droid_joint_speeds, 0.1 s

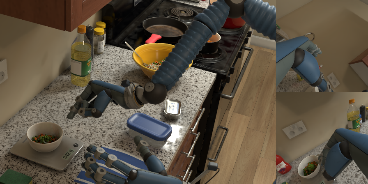R joints 111 5 43 90 34 52 5, 885 44 133, 55 56 -62, 73 -68 4, 0, tips 39 72 130, 31 79 199, 10 70 121, -18 64 108. L joints 65 57 73 134 -52 97 10, 629 252 242, 87 -48 15, -44 -87 -22, 154, tips 26 17 196, 37 -167 199, 7 -168 200, -22 -169 194. Torso joints 326. Camera 253 1221 1121, 27 -79 -55, -92 -37 9

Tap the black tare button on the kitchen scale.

[0.03, -0.16, -0.19, 0.12, -0.30, 0.18, -0.11, 1.00, 0.000, 0.000, 0.000, 0.000, 0.000, 0.000, 0.000, 0.000, 0.000, 0.000, 0.000, 0.000, 0.00, 0.00, 0.00, 0.00, 0.00, 0.00, 0.00, 0.00, 0.000, 0.000, 0.000, 0.000, 0.000, 0.000, 0.000, 0.000, 0.000, 0.000, 0.000, 0.000, 0.000]
